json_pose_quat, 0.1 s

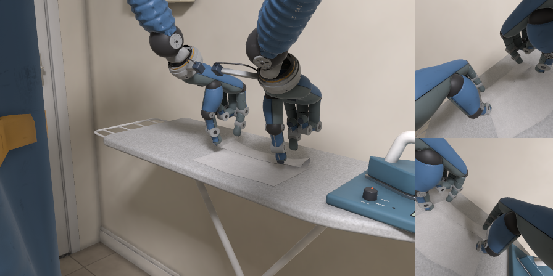R 861 99 941, 15 1 -99, 98 15 15, 27, tips 26 38 198, 27 112 200, 11 69 119, -18 65 107. L 862 297 939, 15 0 -99, -98 13 -15, 28, tips 26 -37 198, 27 -113 200, 11 -69 119, -18 -65 107. Camera 31 -410 1246, 70 66 -29, 69 -73 1
{"right": {"position": [0.861, 0.099, 0.941], "rotation": [0.056, 0.651, 0.756, 0.051], "gripper": 0.027, "thumb": [0.026, 0.038, 0.198], "index": [0.027, 0.112, 0.200], "middle": [0.011, 0.069, 0.119], "ring": [-0.018, 0.065, 0.107]}, "left": {"position": [0.862, 0.297, 0.939], "rotation": [0.055, -0.657, 0.750, -0.049], "gripper": 0.028, "thumb": [0.026, -0.037, 0.198], "index": [0.027, -0.113, 0.200], "middle": [0.011, -0.069, 0.119], "ring": [-0.018, -0.065, 0.107]}}

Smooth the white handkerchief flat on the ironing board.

{"right": {"position": [0.813, 0.095, 0.944], "rotation": [0.024, 0.652, 0.758, 0.021], "thumb": [0.026, 0.037, 0.198], "index": [0.027, 0.112, 0.201], "middle": [0.011, 0.069, 0.120]}, "left": {"position": [0.814, 0.289, 0.942], "rotation": [0.022, -0.656, 0.754, -0.019], "index": [0.027, -0.112, 0.200], "middle": [0.011, -0.070, 0.119]}}
